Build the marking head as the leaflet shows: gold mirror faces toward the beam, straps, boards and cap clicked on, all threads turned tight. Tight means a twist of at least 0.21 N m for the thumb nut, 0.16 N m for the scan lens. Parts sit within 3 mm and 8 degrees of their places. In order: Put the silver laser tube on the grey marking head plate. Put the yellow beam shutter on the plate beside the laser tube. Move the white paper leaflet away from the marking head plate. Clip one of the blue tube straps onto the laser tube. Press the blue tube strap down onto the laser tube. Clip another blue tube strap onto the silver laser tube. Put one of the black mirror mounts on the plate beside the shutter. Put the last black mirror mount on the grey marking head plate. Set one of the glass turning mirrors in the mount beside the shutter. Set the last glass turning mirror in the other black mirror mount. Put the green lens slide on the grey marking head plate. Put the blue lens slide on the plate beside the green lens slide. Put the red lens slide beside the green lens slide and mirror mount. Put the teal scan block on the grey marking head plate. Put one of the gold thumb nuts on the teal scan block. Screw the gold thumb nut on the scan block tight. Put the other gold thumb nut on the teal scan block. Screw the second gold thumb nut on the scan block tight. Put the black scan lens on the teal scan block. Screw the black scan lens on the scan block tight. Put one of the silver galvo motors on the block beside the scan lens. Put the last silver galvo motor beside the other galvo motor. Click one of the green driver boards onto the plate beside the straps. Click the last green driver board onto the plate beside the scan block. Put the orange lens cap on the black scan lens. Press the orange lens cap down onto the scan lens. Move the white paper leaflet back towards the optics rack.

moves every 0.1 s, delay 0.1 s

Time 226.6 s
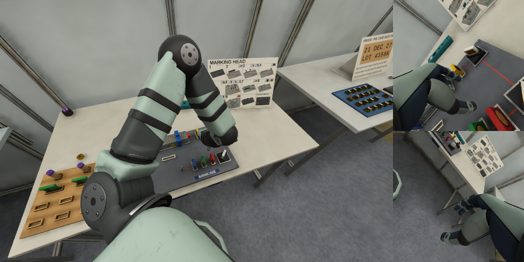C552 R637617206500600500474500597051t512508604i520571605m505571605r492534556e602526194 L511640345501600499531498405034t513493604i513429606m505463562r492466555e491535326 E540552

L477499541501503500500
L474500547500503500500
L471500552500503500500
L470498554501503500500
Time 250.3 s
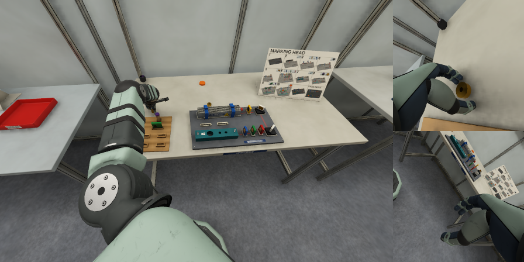C552 R637617205500600500474500597051t512508604i520571605m505571605r492534556e602526193 L430659419500600500557500418047t513490604i520431605m505430605r492466555e448569342 E540552

Lt501485497i500509499m500509499
L499498499t501491498i500508499m500507499r500500498
Li500509499m500507499r500500498
L500498499t500493498i499508499m500505499r500500498
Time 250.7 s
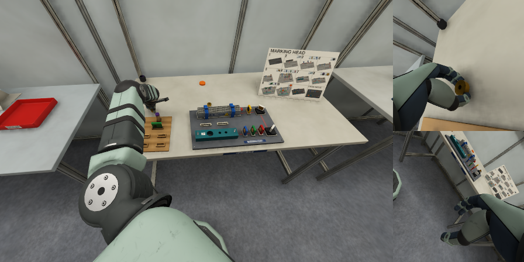C552 R637617205500600500474500597051t512508604i520571605m505571605r492534556e602526193 L430659419500600500557500418023t513475603i520439605m505440604r492466552e448569341 E540552

Lt500494499i499506499m500503500r500500498
Li499505499r500500498
Lt501491498m500503500r500499498
Li500506499m500504499r500499498
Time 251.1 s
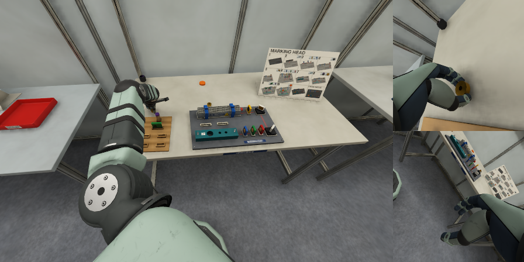C552 R637617205500600500474500597051t512508604i520571605m505571605r492534556e602526193 L430659419500600500557500418023t513477603i520441605m505441604r492466550e448569341 E540552

hold
hold
Li499506499r500499499
hold
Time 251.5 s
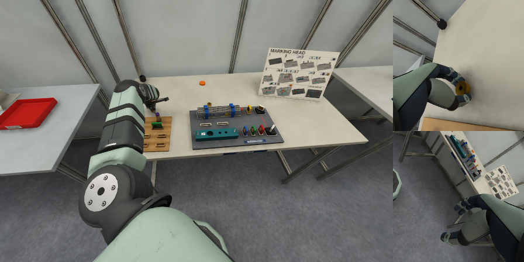C552 R637617205500600500474500597051t512508604i520571605m505571605r492534556e602526193 L430659419500600500557500418023t513476603i520441605m505441605r492465547e448569341 E540552

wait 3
L499498499
L499492499t502490498m500504499
L499485499
L499480499
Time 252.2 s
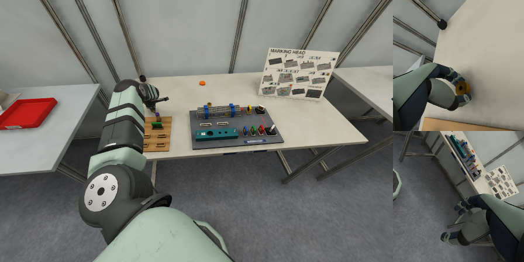C552 R637617205500600500474500597051t512508604i520571605m505571605r492534556e602526193 L430658419500600500557500418023t513476604i520441605m505441605r492464547e448568341 E540552

L499479499
L499486499t501489497i499507499m500505499
Lt502488496i499508498
L499499499t502486496i499509498m500506498
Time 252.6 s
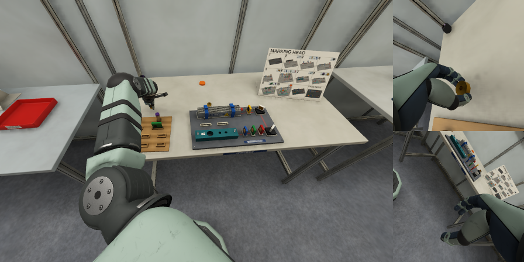C552 R637617205500600500474500597051t512508604i520571605m505571605r492534556e602526193 L430651419500600500557500418023t514476604i520441605m505442605r492464547e446562340 E540552

Lt502485496m500507498
L500497498
L503488497500498500500
L507478494500494500500
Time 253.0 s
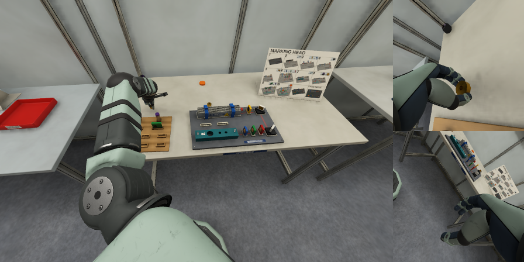C552 R637617205500600500474500597051t512508604i520571605m505571605r492534556e602526193 L430651419500600500557500418022t514476604i520441605m506442605r492464547e446562340 E540552

L519473486500485500500
L531473477500474501500
L538481471500468501500
L539491469500465501500
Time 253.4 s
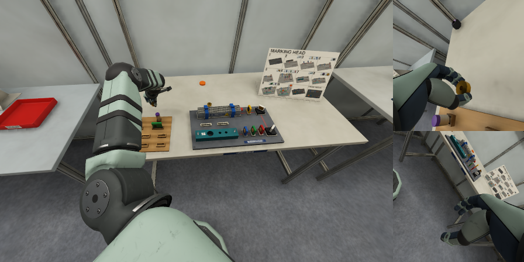C552 R637616205500600500474500597051t512508604i520571605m505571605r492534556e602526193 L438641414500600500574500432022t514476604i520441605m506442605r492464547e452554340 E540552

L539497469500464500500
L540499469500463500500
L539500468499463500500e553522499
L539500468499462500500e556525494
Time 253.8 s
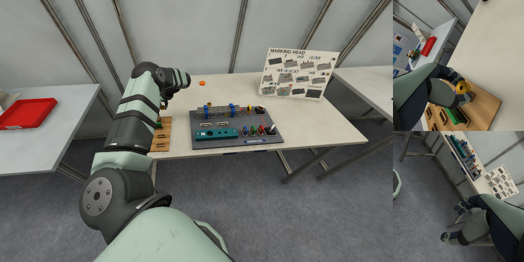C552 R637617205500600500474500597051t512508604i520571605m505571605r492534556e602526193 L454638402499600501597501477022t514476604i520441605m506442605r492464547e469556341 E540552

L541501468499462500500e557532490
L543502469500463500500e549534486
L544503469500464499500e539527485
L543503468500463499500e529519486
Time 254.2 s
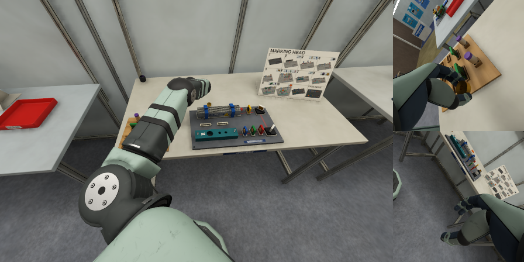C552 R637617205500600500474500597051t512508604i520571605m505571605r492534556e602526193 L471639390499600500595501531022t514476604i520441605m506442605r492464547e490567337 E540552

L541503466499463500500e522513489
L540503466499463500500e515506493
L537502468499464499500e506496497
L534501471499467499500t500485495e501490500
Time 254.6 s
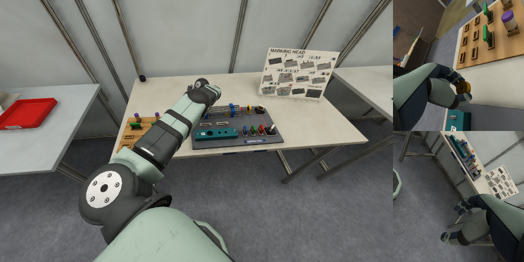C552 R637617205500600500474500597051t512508604i520571605m505571605r492534556e601526193 L489640377499600500566500575022t514476604i520441605m506442605r492464547e500571333 E540552

L527499477499473499500e497494501
L520499483499479499500e496496502
L511502489499487500500e496498502
L504503495500494500500
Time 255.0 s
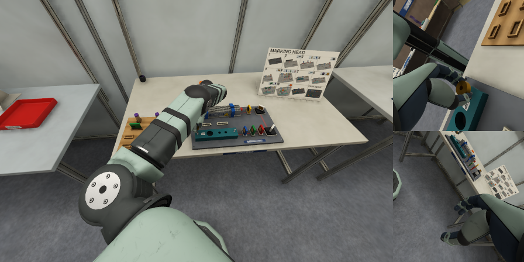C552 R637617205500600500474500597051t512508604i520571605m505571605r492534556e601526193 L501640367500600499531501595022t513476604i520441605m506442605r492464547e499567333 E540552

L500504497500498499500
hold
L499500499
hold
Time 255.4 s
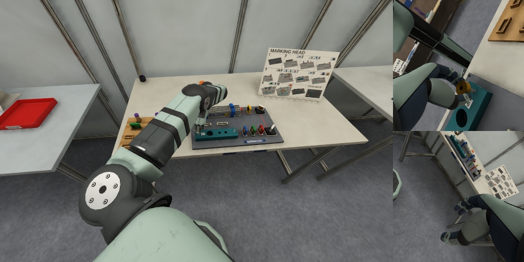C552 R637617205500600500474500597051t512508604i520571605m505571605r492534556e602526193 L503641366500600499526501597022t513476604i520441605m506442605r492464547e498567334 E540552

hold
L497500499
L496501499499500500500e498500501
L497504499e497501502
L498505499e497501502
L498505499e499505502
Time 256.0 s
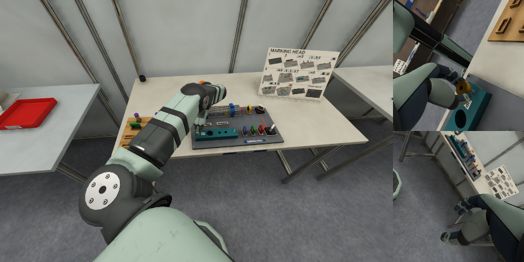C552 R637617205500600500474500597051t512508604i520571605m505571605r492534556e601526193 L502642366500600498526502597022t513476604i520441605m506442605r492464547e497567334 E540552

L498505499
hold
hold
Lt502485495i498509498
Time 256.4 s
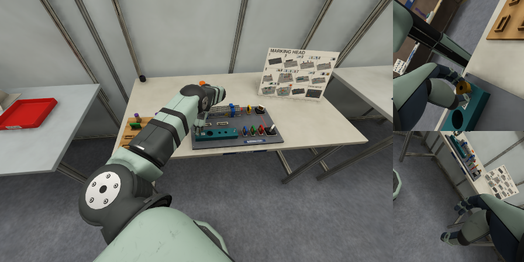C552 R637617205500600500474500597051t512508604i520571605m505571605r492534556e602526193 L502644366500600498526502597022t513476604i520441605m506442605r492464547e497568334 E540552

hold
hold
hold
hold
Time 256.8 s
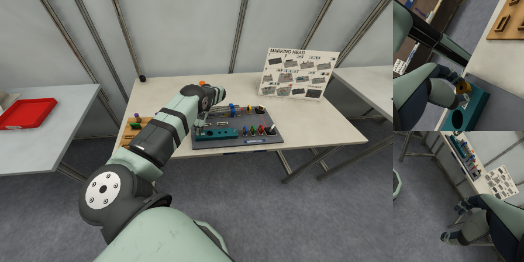C552 R637617205500600500474500597051t512508604i520571605m505571605r492534556e602526193 L502644366500600498526502597022t514476604i519441605m505442605r492464547e497568334 E540552

L498500499
hold
hold
hold
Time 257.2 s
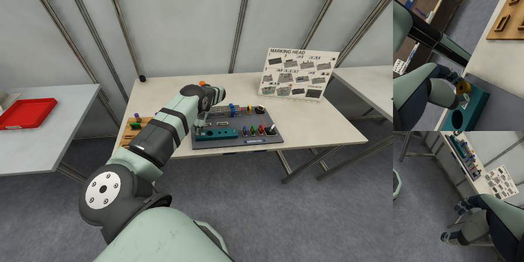C552 R637617205500600500474500597051t512508604i520571605m505571605r492534556e601526193 L502644366500600498526502597022t514476604i519441606m505442605r492464547e497568334 E540552

L497505499501500500500
L497510499501500501500
L498508500501500501500
L498503500
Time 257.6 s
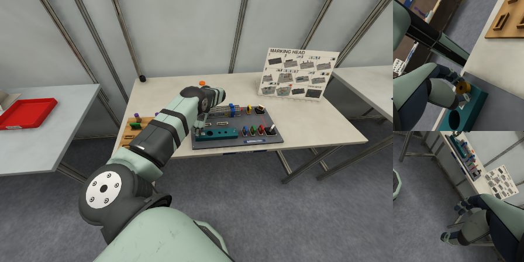C552 R637617205500600500474500597051t512508604i520571605m505571605r492534556e601526193 L502647366500600499526501597022t513476604i519441605m505442605r492464547e497570335 E540552

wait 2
Lt503483494i499511497m500508497
Lt503480492i499512496m500510496
L497501499t503479492i499513496
L497501499500502500500
L497500499500512500500i499512497
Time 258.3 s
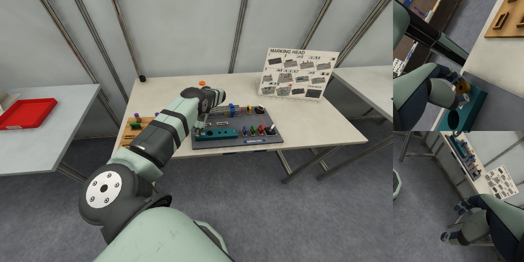C551 R636617205500600500474500597051t512508604i520571605m505571605r492534556e601526194 L502647366499600499526501597021t513476604i519441605m505443604r492464547e497571335 E540552

L497500499500524500500
L498500498500540500500
L497500498501552500500
L497500498500558500500
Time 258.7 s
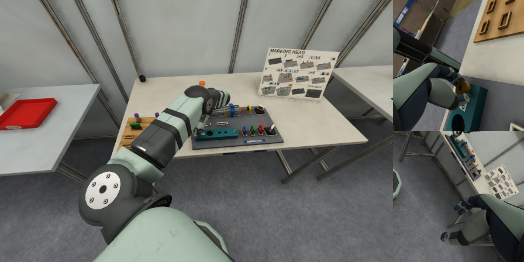C552 R636617205500600500474500597051t512508604i520571605m505571605r492534556e601526193 L502647365500600499556501583021t514476604i520442605m506443604r492464547e501567332 E540552

L497500498500559500500
L497500498500558500500
L497500498500558500500
L497501498500559500500
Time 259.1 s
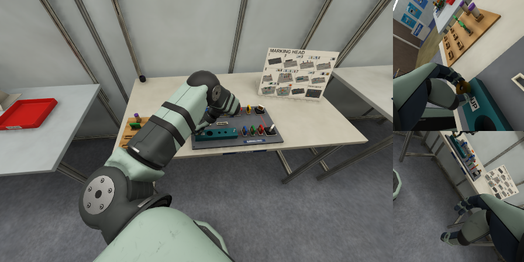C551 R636617205500600500474500597051t512508604i520571605m505571605r492534556e601526194 L502647365500600500599500512021t514476604i520442605m506444604r492464547e503552327 E540552

L497501498500558500500
L498501499500558500500
L498501499500558500500
L498500499500558499500
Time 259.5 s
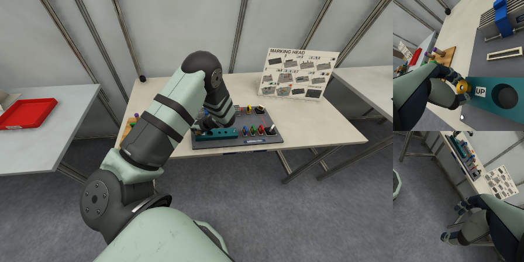C551 R636617205500600500474500597051t512508604i520571605m505571605r492534556e601526194 L502647365499600500574501432021t516476604i520441605m506444604r492464547e502540322 E540552

L498500499500557499500
L499500499500551500500t499480492i498514496m499508497
L499500499500544500500
L499501499499541499500
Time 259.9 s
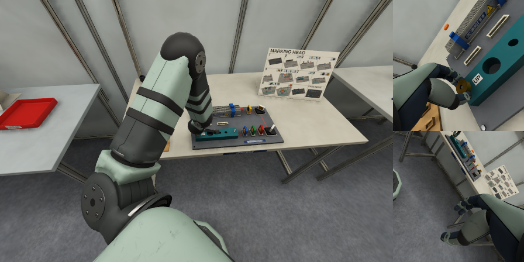C552 R637617205500600500474500597051t512508604i520571605m505571605r492534556e602526193 L502647364500600501502501400020t515475603i520440605m505443604r492464547e491532324 E540552

L498501499499540499500
L498500499499540499500
L498501499499543500500
L499501500499550500500
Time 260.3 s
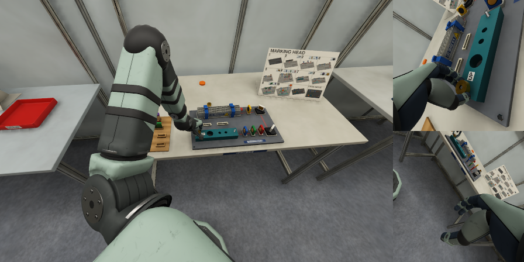C552 R637617205500600500474500597051t512508604i520571605m505571605r492534556e602526193 L502647364500600500446500416020t513474603i520440605m504442604r492464547e472532330 E540552

L499501500499556500500
L499501500499559499500
L499501500499560500500
L499501500500560500500
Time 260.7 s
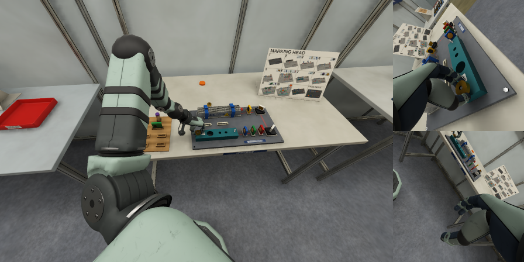C552 R637617205500600500474500597051t512508604i520571605m505571605r492534556e602526193 L502647365500600500403500477021t512475603i519441605m504443604r492464547e464539335 E540552

L500501500500559500500
L500501499499559500500
L500501499499559501500
L499501499500559501500i499512497m501508497
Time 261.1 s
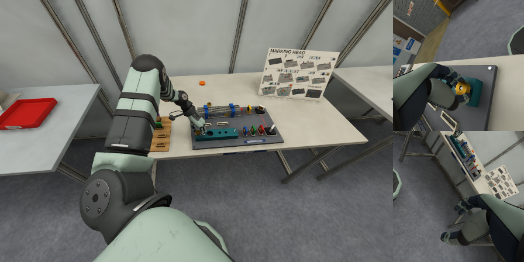C552 R637617205500600500474500597051t512508604i520571605m505571605r492534556e602526193 L502647365501600500420501560021t512476603i519442605m504443604r492464547e469551339 E540552

L499501499500558501500
L499501498500558501500
L498501498500558501500
L498502498500559501500e537517492
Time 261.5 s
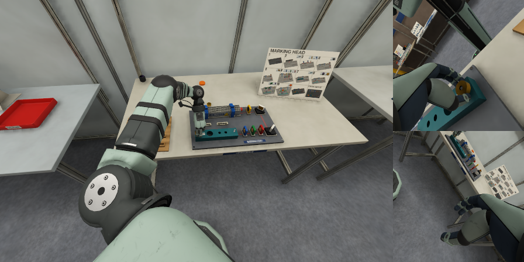C552 R637617205500600500474500597051t512508604i520571605m505571605r492534556e602526193 L502647365500600499492501600021t513476603i520442605m505443604r492464547e477566341 E540552

L498502498501556501500e545504485
L499501498500545501500e543497482
L499500499500531501500e535497483
L498500499500515500500t503478492m500507498
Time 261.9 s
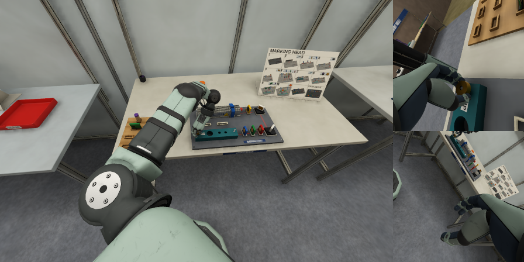C551 R636617205500600500474500597051t512508604i520571605m505571605r492534556e601526194 L502647365499600500564501577021t513476603i520442605m505444604r492464547e493568336 E540552

L498500499501505500500
hold
hold
L498501500t502486496i498508498m500505498
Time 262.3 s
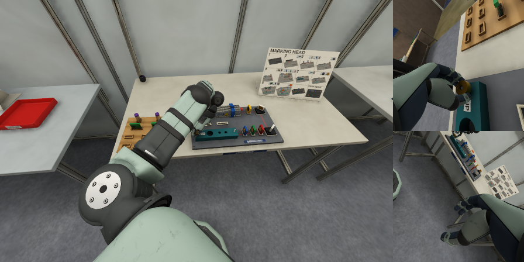C552 R637617205500600500474500597051t512508604i520571605m505571605r492534556e601526193 L503647365499600500574500567021t514476603i520442605m505444604r492464547e499568333 E540552

Lt500497500i500502500m500501500e501499500
Lt500501500i500499500m500499500
L498502499e502499498
Lt500500499i500499500m500499500e502499498
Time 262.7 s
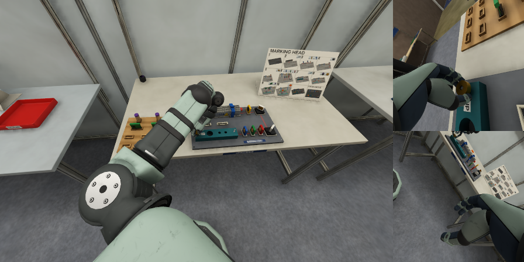C551 R637617205500600500474500597051t512508604i520571605m505571605r492534556e602526194 L503647365499600500574500567023t514477604i520441606m505443604r492464547e500567333 E540552

L498500500500498500500t500501500i500499500m500499500
L498499499500488500500t500503500i500497500m500496500
L498499499500475500500t500509501i500493500m500491501r500501503
L497499499500460499500i500494500r500501504
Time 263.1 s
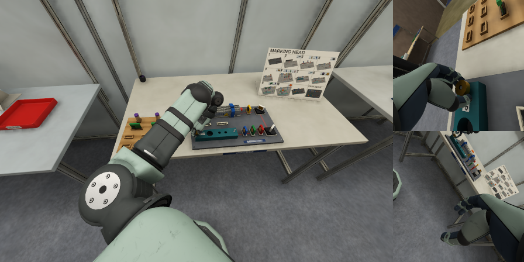C552 R636617205500600500474500597051t512508604i520571605m505571605r492534556e601526193 L502648365499600500569501572027t513479604i520439605m505440604r492464547e498566334 E540552

L497499500500449499500i500497500m500496501r500500505
L498498500500443500500t499502500r500501505
L499498499501442500500m500501500r500501504
L499499499501442500500r500501503
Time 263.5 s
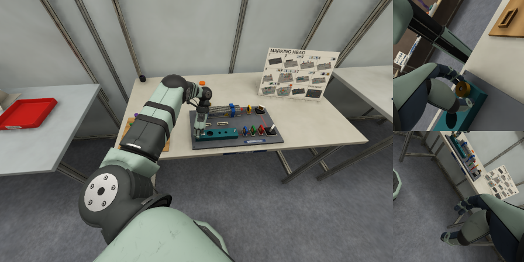C552 R637617205500600500474500597051t512508604i520571605m505571605r492534556e602526193 L502648365499600499507501600041t513487604i520433605m505433606r492465552e481563340 E540552

L499499499500442500500t500501500
L499499499500442499500
L499499499501442499500
L499499500501442500500
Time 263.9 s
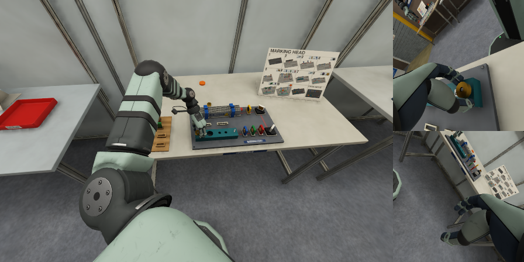C552 R637617205500600500474500597051t512508604i520571605m505571605r492534556e602526193 L502647365499600499429500570041t513487604i520434605m505434605r492466555e467552340 E540552

L499499500500442500500e473476490
L499499499501443500500
L499499499501442500500
L499499500501442500500e503483492
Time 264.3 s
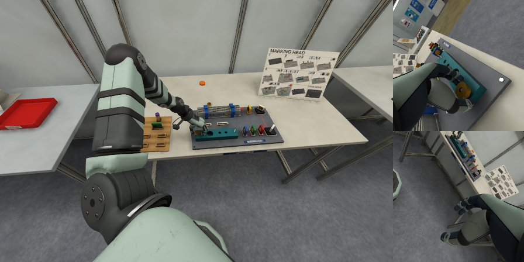C552 R637617205500600500474500597051t512508604i520571605m505571605r492534556e602526193 L503647365500600499400500493041t513487604i520434605m505434605r492466555e456541336 E540552

L499499500501443500500
L500499500501449500500
L500499500501455500500
L499499501501458500500
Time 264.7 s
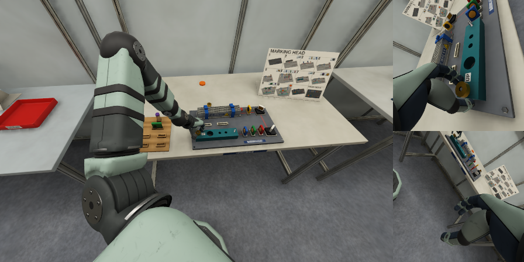C552 R637617205500600500474500597051t512508604i520571605m505571605r492534556e602527194 L502647365500600499437499422041t513487604i520434605m505434605r492466555e461535333 E540552

L500499501501458500500
L500500500500458500500
L500500500500455500500
L500501500500448500500
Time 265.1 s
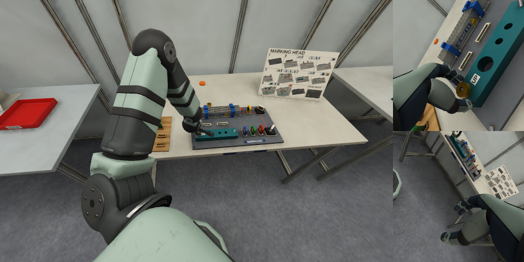C552 R637617205500600500474500597051t512508604i520571605m505571605r492534556e602526194 L502647365500600500493500400041t513487604i520434605m505434605r492466555e480534330 E540552

L500500500500443501500
L499500500500441501500
L498500499500441500500
L499501499500441500500
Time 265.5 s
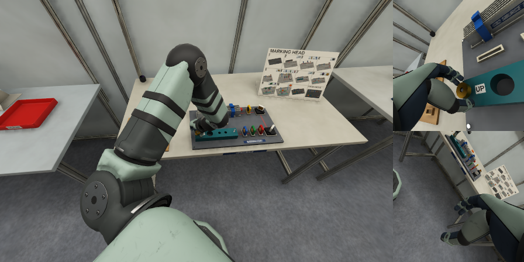C551 R637617205500600500474500597051t512508604i520571605m505571605r492534556e601526194 L502647366500600500566500425041t513487604i520434605m505434605r492466555e495540327 E540552

L499500499500441500500
L499500499500441500500
L499500499500442500500e513535502
L499500499499442499500
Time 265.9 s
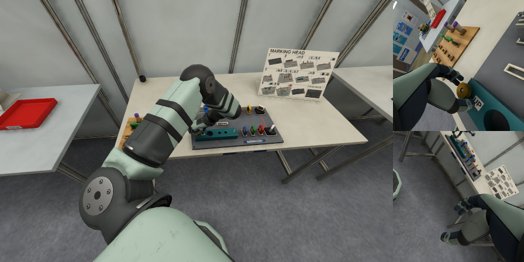C552 R637617205500600500474500597051t512508604i520571605m505571605r492534556e601526194 L502647365499600501600501502041t513487604i520434605m505434605r492466555e501553329 E540552

L499499499500443499500e504532504
L499500499500442499500
L498499499500448500500
L498499500499459499500e481512513
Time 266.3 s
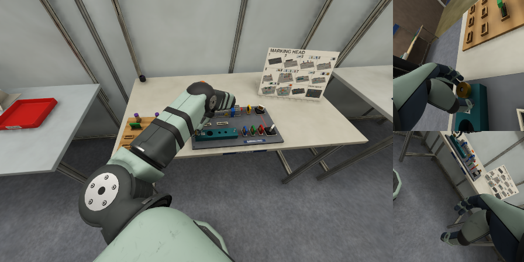C552 R636617205500600500474500597051t512508604i520571605m505571605r492534556e601526193 L502647365499600501564500577041t513487604i520434605m505434605r492466555e501565331 E540552

L498499499499473499500
L499499499500487499500
hold
hold
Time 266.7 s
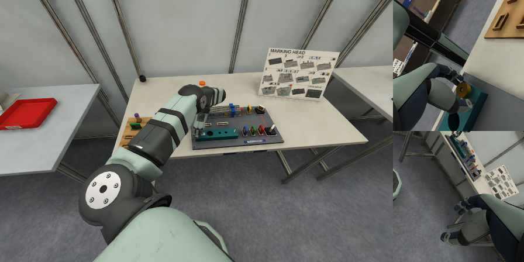C552 R637617205500600500474500597051t512508604i520571605m505571605r492534556e602526193 L502647365500600500526500597041t513487604i520434605m505434605r492466555e496569335 E540552

hold
Lt500497500i500503500m500504500
Lt500495500i500505500m500505500
Li500505500m500505500
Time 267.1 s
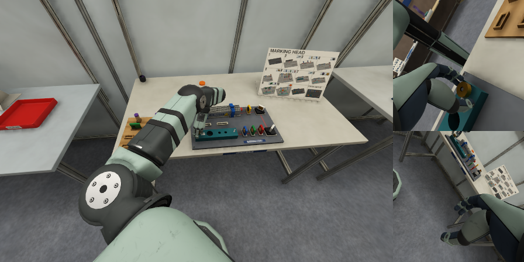C552 R637617205500600500474500597051t512508604i520571605m505571605r492534556e601526193 L502647365500600500525500597040t513487604i520434605m505435605r492466555e495569335 E540552

Lt500496500i500506500m500505500
Lt500496500i500506500m500506500
Lt500496500i500506500m500506500
Lt500496500i500501500m500500499
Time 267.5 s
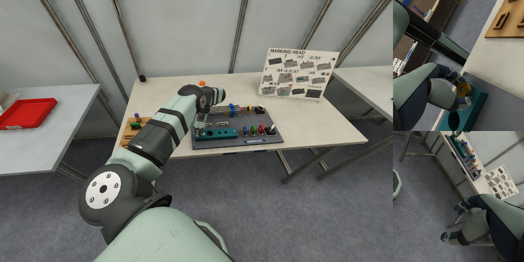C552 R637617205500600500474500597051t512508604i520571605m505571605r492534556e602526193 L502647365500600500526500597028t513482604i520441606m505441606r492466555e496569335 E540552

Lt500496500
Li499504499m500504499
Lt501489497i498510498m500510498r500500498
L498500498500506500500t502481494i498514496m499514496
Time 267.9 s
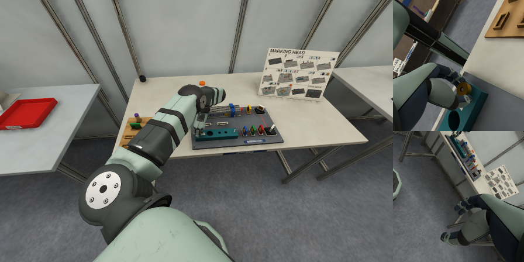C552 R637617205500600500474500597051t512508604i520571605m505571605r492534556e602526193 L502647365500600500526500597025t513479605i520442606m505441605r492466555e496569335 E540552

L499500499500517500500t502478492i498514496m499514495r500500497
L499500499500531500500t502477492i498514496
L499500499500545500500m500513495r500500498
L499500498500554500500t500477492r500500498
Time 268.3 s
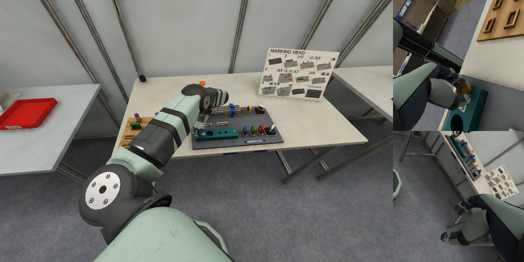C552 R637617205500600500474500597051t512508604i520571605m505571605r492534556e602526193 L502647365500600500548500588021t514478604i520444605m505444605r492466552e499566333 E540552

L499500499500558500500r500500498
L499500499500559500500
L499500500500559500500t499477492r500500498
L499501500500559500500
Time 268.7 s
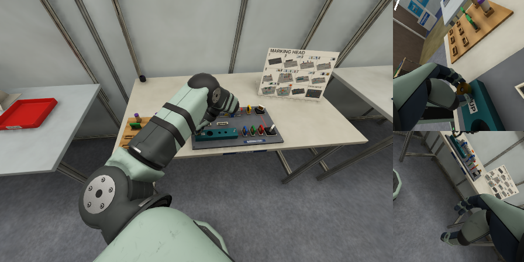C552 R637617205500600500474500597051t512508604i520571605m505571605r492534556e601526193 L502647365500600500597501525021t515478604i520445606m505445605r492466550e504554327 E540552

L499501500500559499500
L499501499500558499500t499477492r500499499
L499501499500558500500
L499501498500558500500
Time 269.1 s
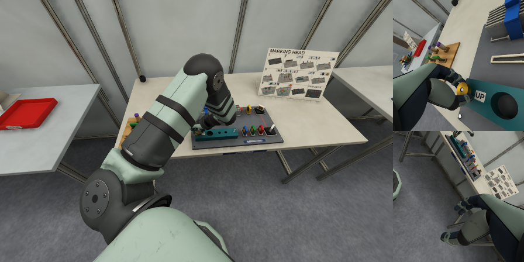C551 R637617205500600500474500597051t512508604i520571605m505571605r492534556e602526194 L502647366500600500582500442021t514478604i520445606m505445605r492466549e503541322 E540552

L499501498499558500500t498477492r500499499
L499501498499555499500
L498501498500549499500
L498501498500544499500
